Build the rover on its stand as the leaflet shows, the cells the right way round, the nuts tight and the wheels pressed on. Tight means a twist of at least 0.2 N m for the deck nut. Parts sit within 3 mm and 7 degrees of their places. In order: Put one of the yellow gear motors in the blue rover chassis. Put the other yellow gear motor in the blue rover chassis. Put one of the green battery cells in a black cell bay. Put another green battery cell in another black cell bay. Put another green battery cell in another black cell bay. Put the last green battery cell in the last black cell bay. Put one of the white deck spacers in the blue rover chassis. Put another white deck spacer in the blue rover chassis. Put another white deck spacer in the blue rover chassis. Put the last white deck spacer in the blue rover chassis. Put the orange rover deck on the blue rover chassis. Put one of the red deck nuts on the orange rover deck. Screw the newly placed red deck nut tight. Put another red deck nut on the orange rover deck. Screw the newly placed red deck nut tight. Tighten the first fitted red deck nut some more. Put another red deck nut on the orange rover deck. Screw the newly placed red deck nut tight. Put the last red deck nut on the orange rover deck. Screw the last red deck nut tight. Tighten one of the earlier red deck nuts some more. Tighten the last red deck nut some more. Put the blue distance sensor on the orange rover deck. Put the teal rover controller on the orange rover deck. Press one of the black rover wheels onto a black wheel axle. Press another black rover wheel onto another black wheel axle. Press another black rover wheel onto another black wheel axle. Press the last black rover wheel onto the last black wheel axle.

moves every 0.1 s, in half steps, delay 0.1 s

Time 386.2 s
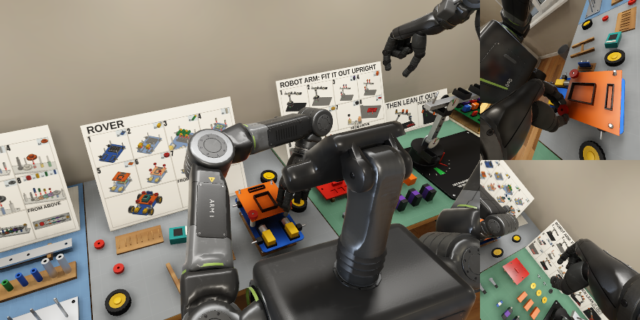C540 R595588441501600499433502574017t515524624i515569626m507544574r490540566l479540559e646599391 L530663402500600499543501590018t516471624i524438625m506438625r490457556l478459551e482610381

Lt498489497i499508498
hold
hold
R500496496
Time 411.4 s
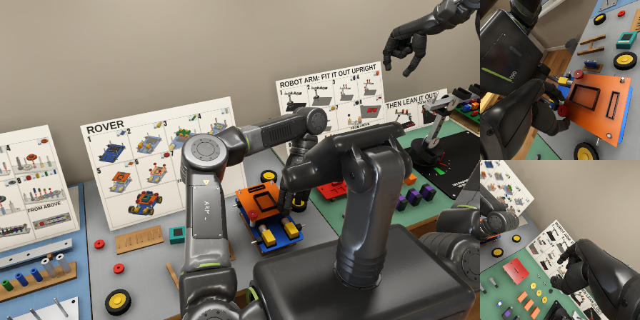C540 R595588441501600499433502574017t515524624i515569626m507544574r490540566l479540559e646599391 L530664401500600500530501596038t515480624i523426625m507426625r490460564l478460558e479613382

L499496497500474500500
L499494497500462500500
L499492497501446498500e468498494
L500490496501432498500
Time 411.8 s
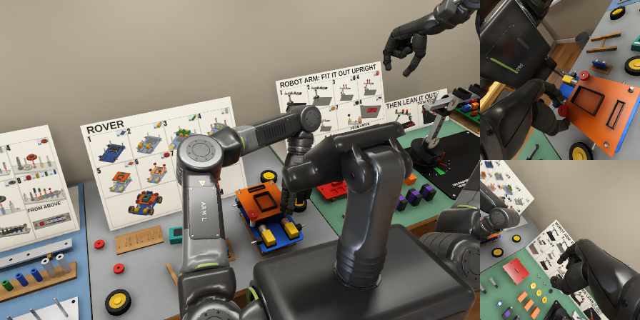C540 R595588441501600499433502574017t515524624i515569626m507544574r490540566l479540559e646599391 L530663401499600499510501599039t515480624i523426625m507426625r490460566l478460559e477614382

L499488497502420501500e444490485
L499486497500410500500l501501500
L498486499501404498500
L499488497501402498500
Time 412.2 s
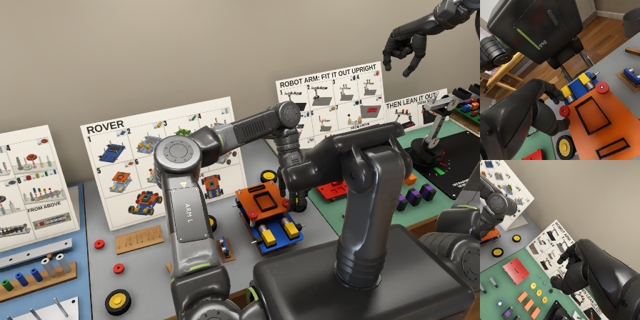C540 R595588441501600499433502574017t515524624i515569626m507544574r490540566l479540559e646599391 L531661401499600500456500590039t515480624i523426625m507426625r490460566l479461559e466613379

L499494497501402498500
L501496498501404498500
L501498498501402498500
L501498496503402499500e447452449
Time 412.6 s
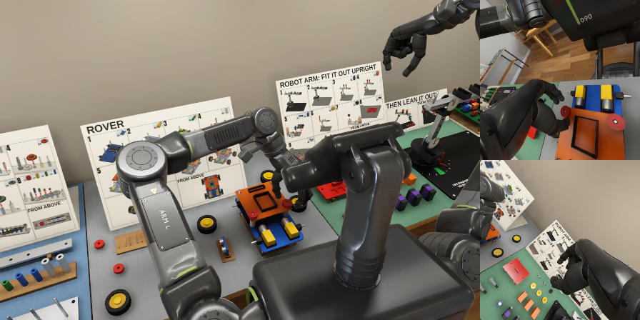C540 R595588441501600499433502574017t515524624i515569626m507544574r490540566l479540559e646599391 L531661402500600500410500544039t515480624i523426625m507426625r490460566l479461559e450611372

L501498496503402499500
L500496496503402499500e484406440
L499498497501402498500
L501496498500402500500e565348433
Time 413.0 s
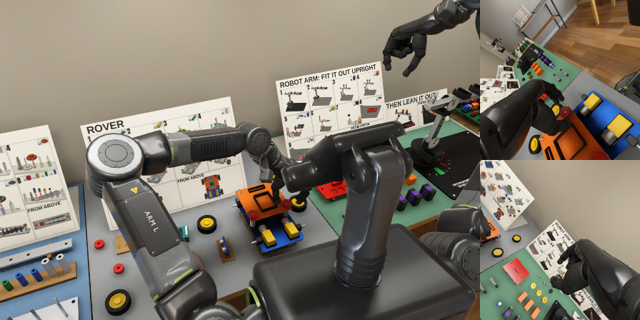C540 R595588441501600499433502574017t515524624i515569626m507544574r490540566l479540559e646599391 L532661402500600500402500479039t515480624i523426625m507426625r490460566l479461559e442599361

L503498499500404500500
L501498498502406501500
L496498499503422499500
L494498500502450501500
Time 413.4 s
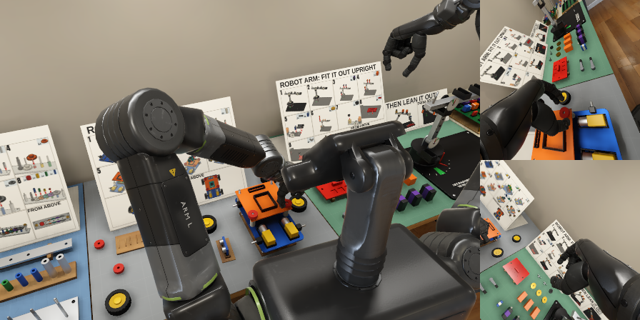C540 R595588441501600499433502574017t515524624i515569626m507544574r490540566l479540559e646599391 L532661403500600500434500425039t515480624i523426625m507426625r490460566l479461559e463568347

L494498500500468500500
L494500498500478500500
L497500497500478500500e546490481
L499500497500478500500e520498493
